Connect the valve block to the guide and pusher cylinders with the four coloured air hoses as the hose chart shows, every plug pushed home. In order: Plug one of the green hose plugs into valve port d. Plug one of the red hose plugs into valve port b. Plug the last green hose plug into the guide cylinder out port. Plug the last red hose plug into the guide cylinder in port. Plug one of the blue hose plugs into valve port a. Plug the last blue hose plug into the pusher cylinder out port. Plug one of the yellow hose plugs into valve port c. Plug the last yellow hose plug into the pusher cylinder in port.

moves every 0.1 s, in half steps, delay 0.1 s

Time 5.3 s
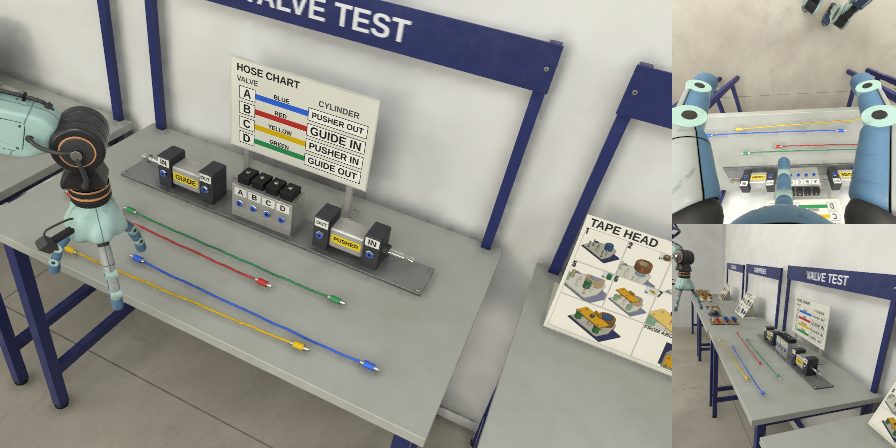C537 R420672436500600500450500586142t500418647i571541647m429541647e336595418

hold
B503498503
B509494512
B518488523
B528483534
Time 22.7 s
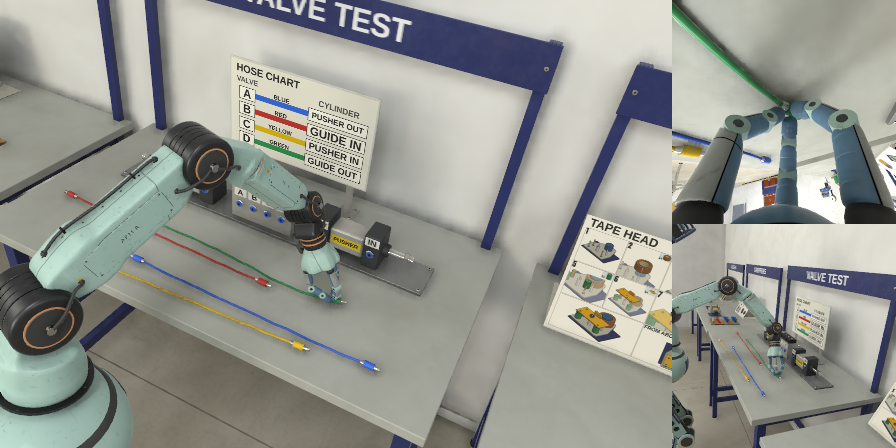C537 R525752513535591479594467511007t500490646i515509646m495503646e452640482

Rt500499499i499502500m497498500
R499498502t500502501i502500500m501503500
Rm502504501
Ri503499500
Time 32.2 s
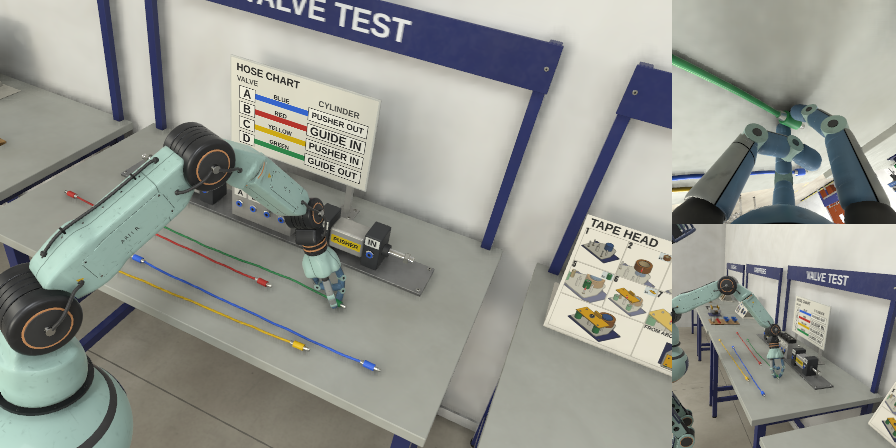C537 R526755514536593487586462467023t500528602i512507649m484507649e453640481

Ri494485492
Ri495493494
Ri495504497
Ri499515502
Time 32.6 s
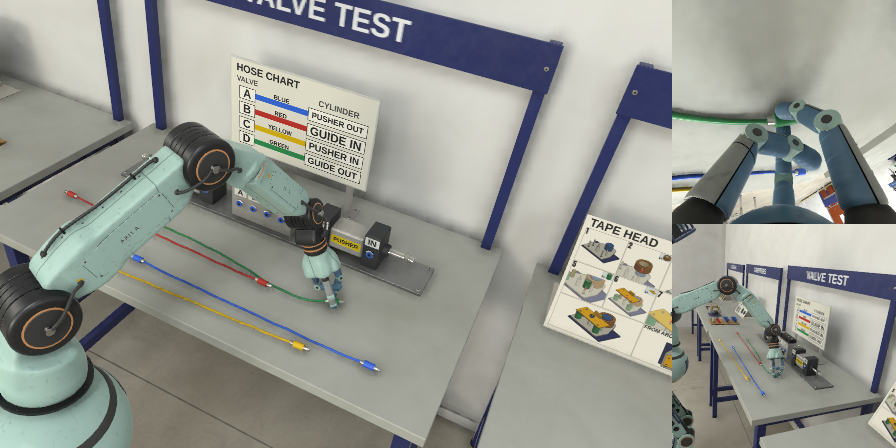C537 R525755514535593487586462467021t500528602i508492642m485509649e453640481

Rt500500499i506518506
Rt500500498i508520507
Ri504518505
Ri498513503
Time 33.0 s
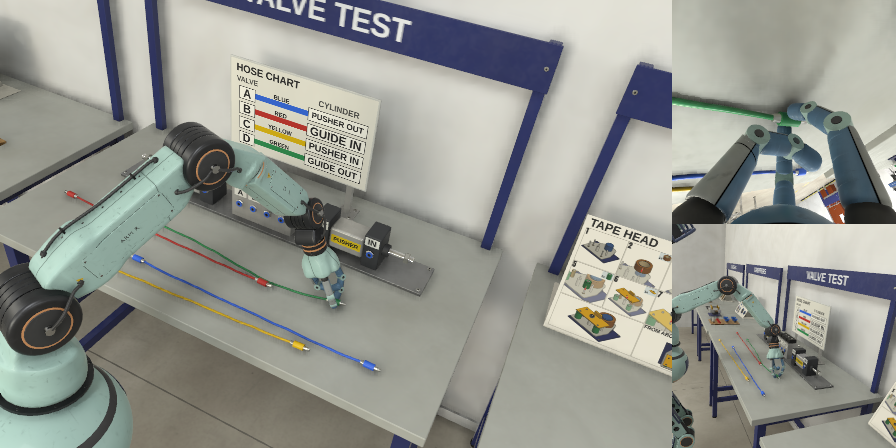C537 R525755514535593486587462467025t500528601i514509647m485509649e453640481

Rt500500501i492502500
Ri491489498
Rt500500502i491479493
Ri491479493
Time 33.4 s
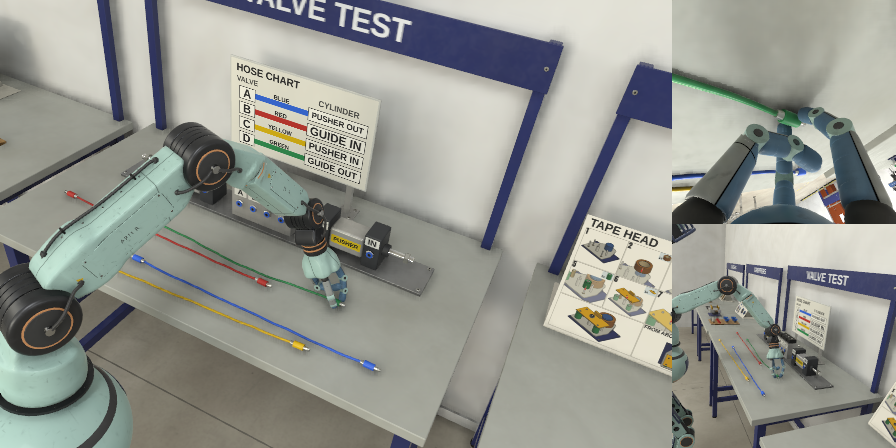C537 R526755514535593486587462467027t500528601i513516650m486508649e453640481

Ri491479492
Ri491481491
Ri492485491
Ri493492493
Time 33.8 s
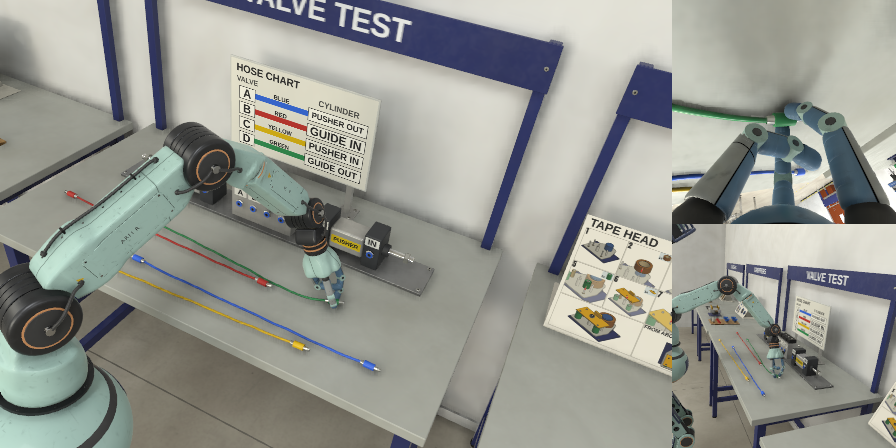C537 R526755514536593487586462467021t500528602i510497645m484507649e453640481

Ri495506498
Ri501516504
Ri507519507
Ri509521508
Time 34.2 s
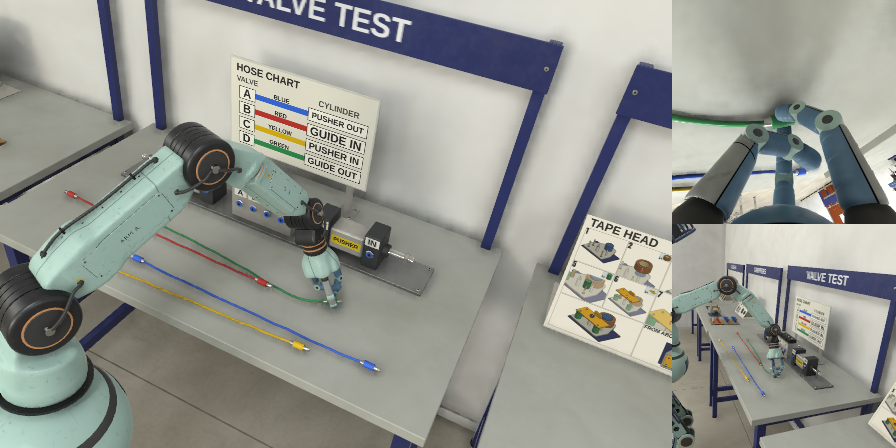C537 R525755514535593486587462467021t500528603i510499644m485510649e453640481

Rt500500497i508521505
Ri502516502
Ri496500499
Ri494488498
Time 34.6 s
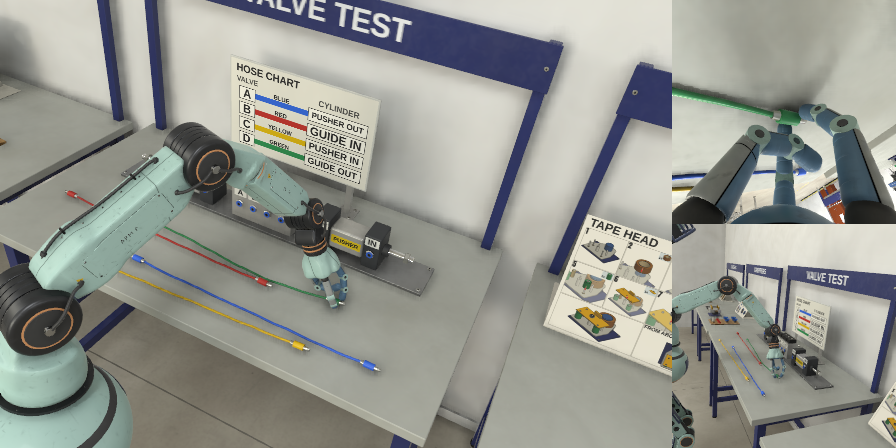C537 R525755513535593486587462467032t500528600i517522650m486509649e453640481

Rt500500501i494485497
Ri492480494
Rt500500502i491479492
Rt500500502i490481491
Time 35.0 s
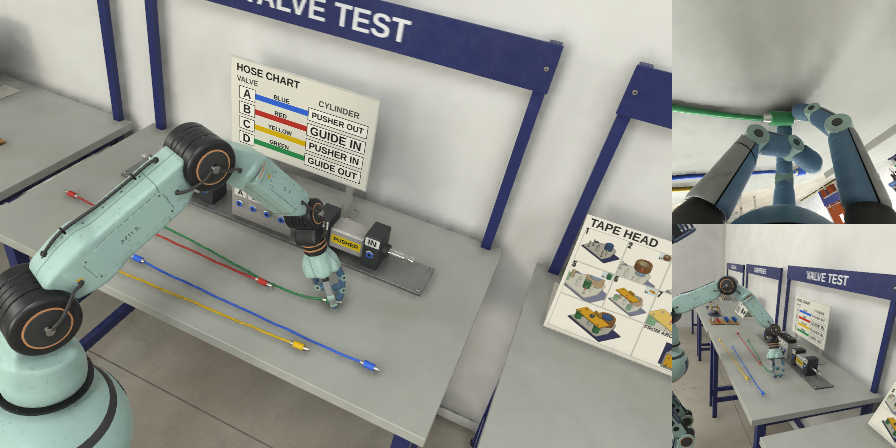C537 R526755514535593486587462467022t500528600i512505647m486509649e453640481

Ri491487492m503498499
Ri495500497
Ri502511504
Rt500500498i506514506
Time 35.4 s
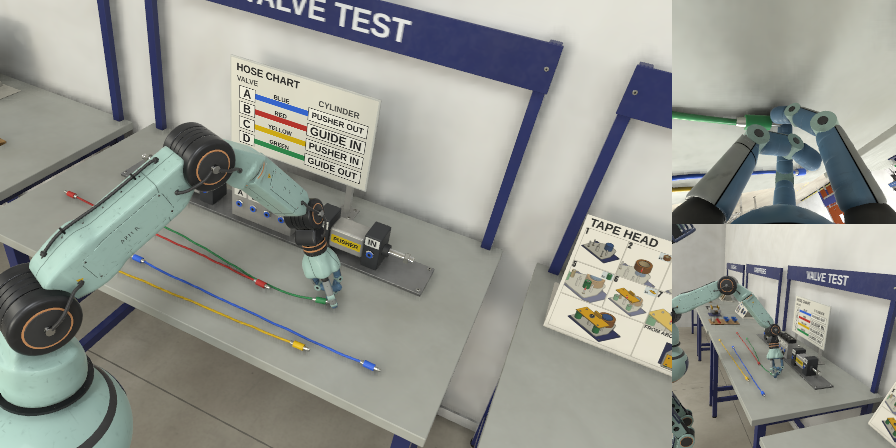C537 R525755513535593486587462467018t500528602i502493640m487509648e453640481

Ri507510506
hold
Ri503502502
hold
